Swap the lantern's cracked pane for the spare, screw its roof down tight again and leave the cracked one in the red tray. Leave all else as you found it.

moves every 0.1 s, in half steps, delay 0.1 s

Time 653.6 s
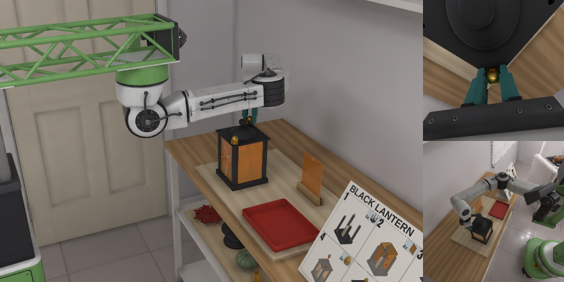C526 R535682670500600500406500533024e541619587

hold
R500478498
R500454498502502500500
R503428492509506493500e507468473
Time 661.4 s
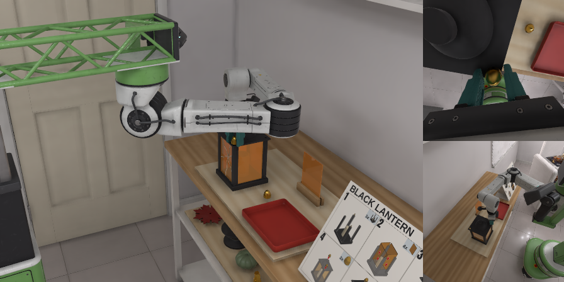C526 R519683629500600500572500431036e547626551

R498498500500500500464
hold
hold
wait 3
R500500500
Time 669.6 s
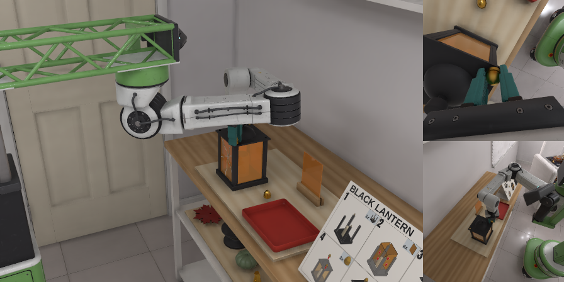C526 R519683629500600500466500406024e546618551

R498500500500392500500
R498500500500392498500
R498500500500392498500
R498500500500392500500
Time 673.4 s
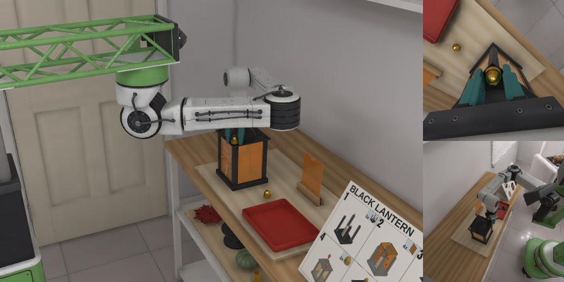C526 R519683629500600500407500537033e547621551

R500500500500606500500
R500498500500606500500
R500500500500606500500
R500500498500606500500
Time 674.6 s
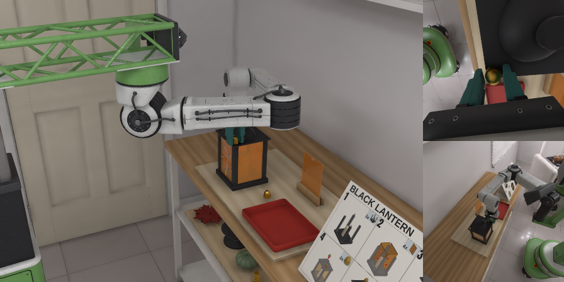C526 R519683629500600500595500531033e547620551

R500500500500606500500
R500498500500606500500
R500498500500606500500
R500500498500606500500
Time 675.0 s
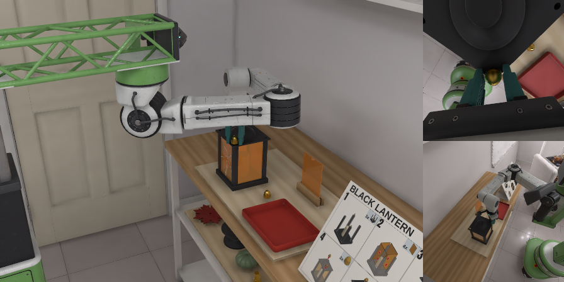C526 R519683629500600500589500455033e547619551

R500500498500606500500
R498498500500606500500
R498498500500606500500e500502500
R500500500500606500500
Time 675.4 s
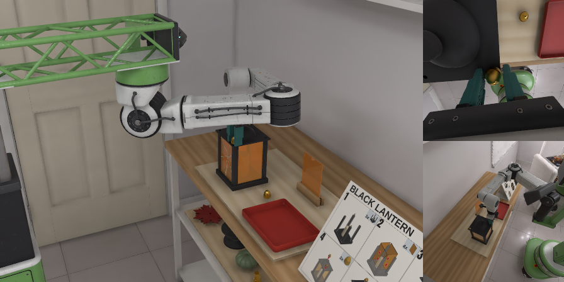C526 R519683629500600500531500405033e547618551

R500500500500606500500
R500498500500606500500
R500500500500606500500
R500500500500606500500
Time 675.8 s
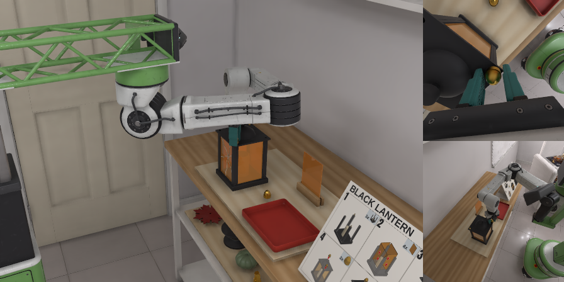C526 R519683629500600500455500411033e546617551

R500500500500584500500
R500500500500542500500
hold
hold
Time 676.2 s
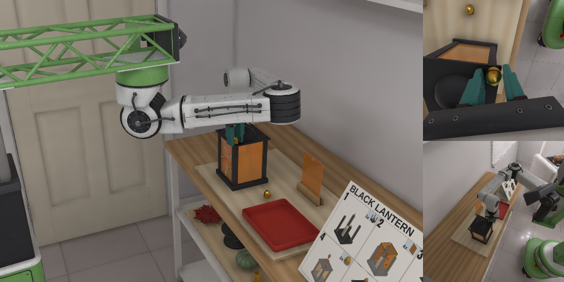C526 R519683629500600500425500434033e546616551

R500498500500500500467
hold
hold
hold
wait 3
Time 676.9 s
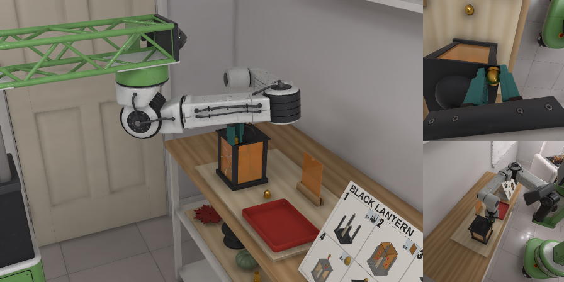C526 R519683629500600500425500434025e546616551

hold
R500500500500492500500
R500500500500456500500
R500500500500418500500
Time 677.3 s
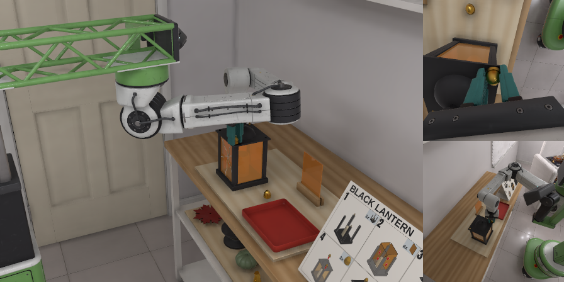C526 R519683629500600500434500425024e546616551

R500500500500398500500e500514502
R500500500500394500500
R500500500500394498500
R500500500500394498500
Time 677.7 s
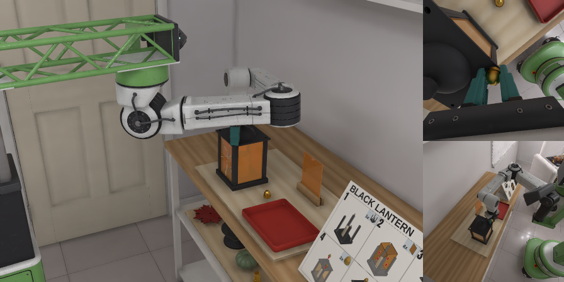C526 R519683629500600500495500400024e546618551

R500500500500394500500
R500500500500394500500
R500500500500392500500
R500500500500392500500
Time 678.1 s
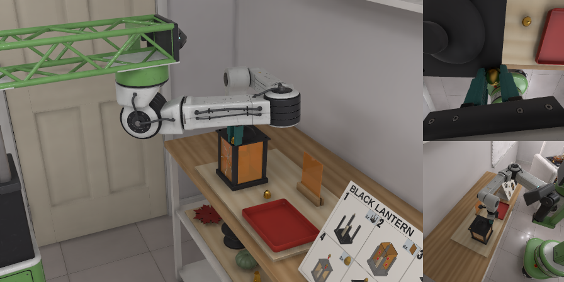C526 R519683629500600500567500426024e547618551

R500500498500394500500
R500500498500394500500
R500500498500394500500
R500500500500394500500e501510496
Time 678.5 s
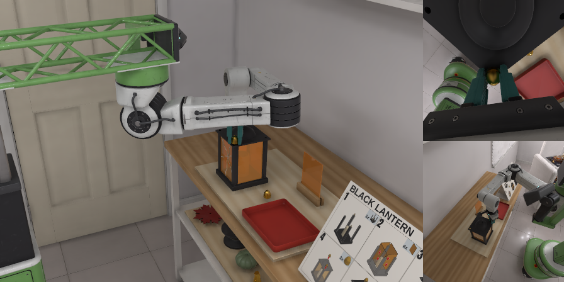C526 R519683629500600500600500495024e547619551

R500500500500394500500
R500500500500394500500
R500500500500394500500
R500500498500394500500
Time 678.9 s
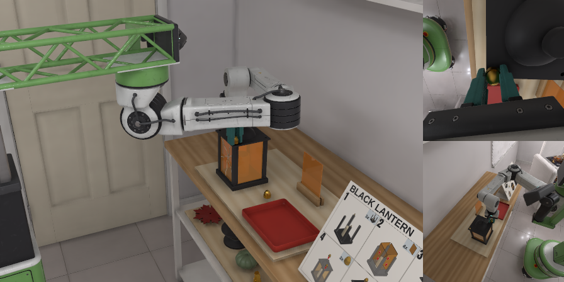C526 R519683629500600500574500567024e547620551

R500500498500394500500
R500500498500394500500
R500500500500394500500
R500500500500392500500
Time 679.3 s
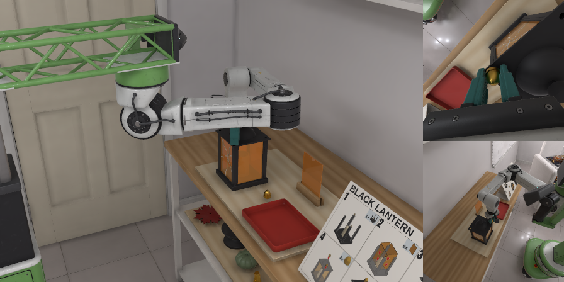C526 R519683629500600500496500600024e547620551

R500500500500392500500
R500500500500394500500
R500500500500394500500
R500500500500394500500e501510496
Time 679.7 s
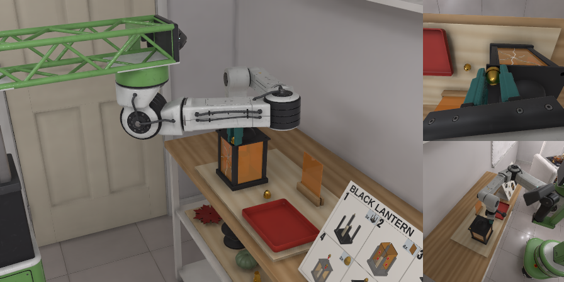C526 R519683629500600500433500574024e547620551

R500500500500394500500
R500500500500400500500
R500500500500438500500
R500500500500478500500
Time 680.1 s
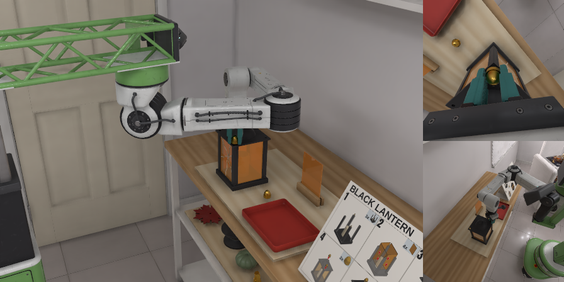C526 R519683629500600500400500509024e547621551

R500500500500496500500
hold
R498500500500500500514
R498500500500500500509
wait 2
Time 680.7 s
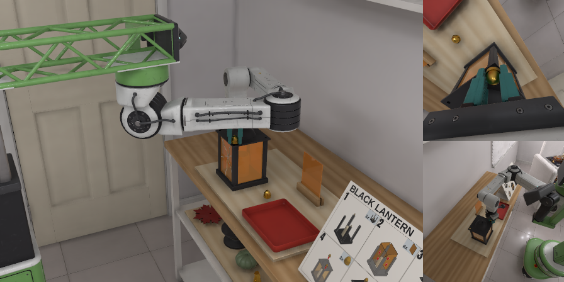C526 R519683629500600500400500507024e547621551

hold
hold
R500498500500508500500
R500498500500544500500
